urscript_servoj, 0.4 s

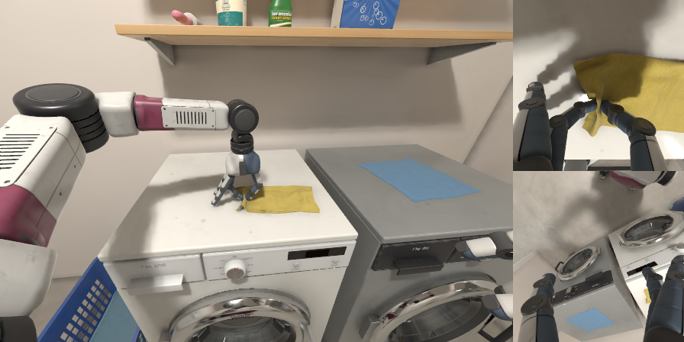R joints 160 39 88 114 120 93 147, 519 -121 1051, 16 6 -99, -34 94 0, 126, tips 0 -76 145, 23 102 130, 0 74 146, -23 102 130. L joints 153 59 56 97 -74 -84 163, 633 380 870, 1 0 -100, 65 -76 1, 1, tips 0 11 143, 23 -86 142, 0 -7 144, -23 -86 142. Torso joints 58. Camera 290 57 1210, 68 55 -48, 63 -78 0
servoj([2.7943, 0.6796, 1.5327, 1.9970, 2.1019, 1.6146, 2.5605]) # right
rq_move(0) # right
set_thumb([0.000, -0.076, 0.145]) # right
set_index([0.023, 0.102, 0.130]) # right
set_middle([0.000, 0.074, 0.146]) # right
set_ring([-0.023, 0.102, 0.130]) # right
servoj([2.6734, 1.0349, 0.9754, 1.6953, -1.2919, -1.4601, 2.8412]) # left
rq_move(253) # left
set_thumb([0.000, 0.011, 0.143]) # left
set_index([0.023, -0.086, 0.142]) # left
set_middle([0.000, -0.007, 0.144]) # left
set_ring([-0.023, -0.086, 0.142]) # left
set_torso([0.058])

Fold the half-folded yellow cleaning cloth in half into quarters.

set_thumb([0.000, -0.075, 0.145]) # right
set_index([0.023, 0.103, 0.129]) # right
set_middle([0.000, 0.074, 0.147]) # right
set_ring([-0.023, 0.103, 0.129]) # right
servoj([2.6855, 1.0493, 0.9732, 1.7022, -1.2930, -1.4713, 2.8354]) # left
rq_move(255) # left
set_thumb([0.000, 0.006, 0.142]) # left
set_index([0.023, -0.089, 0.140]) # left
set_middle([0.000, -0.001, 0.142]) # left
set_ring([-0.023, -0.089, 0.140]) # left
